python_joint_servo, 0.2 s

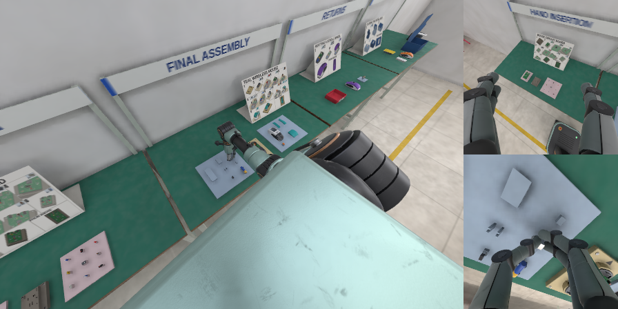R joints 18 16 64 11 -87 50, 483 -387 31, -8 -7 -99, 55 -83 1, 0, tips 0 -8 145, 12 4 145, -12 10 147. L joints 54 146 142 -60 71 -39, 306 377 700, 63 38 -68, 39 -91 -14, 126, tips 0 75 145, 12 -74 147, -12 -74 147. Torso joints 872. Base. Head -42 56. Camera 105 -48 814, 42 -38 -83, -67 -74 0
right.servo_j([0.316, 0.281, 1.122, 0.194, -1.526, 0.869])
right.gripper.move(0.000)
right.move_thumb(0.000, -0.008, 0.145)
right.move_index(0.012, 0.004, 0.145)
right.move_middle(-0.012, 0.010, 0.147)
left.servo_j([0.938, 2.548, 2.473, -1.049, 1.243, -0.682])
left.gripper.move(0.126)
left.move_thumb(0.000, 0.075, 0.145)
left.move_index(0.012, -0.074, 0.147)
left.move_middle(-0.012, -0.074, 0.147)
torso.move(0.872)
base.move(0.000, 0.000, 0.000)
head.move(-0.733, 0.976)

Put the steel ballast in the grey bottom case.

right.servo_j([0.176, 0.285, 1.370, 0.225, -1.492, 0.926])
right.move_thumb(0.000, -0.003, 0.143)
right.move_index(0.012, 0.004, 0.144)
right.move_middle(-0.012, 0.001, 0.144)
left.servo_j([0.946, 2.543, 2.475, -1.049, 1.250, -0.683])
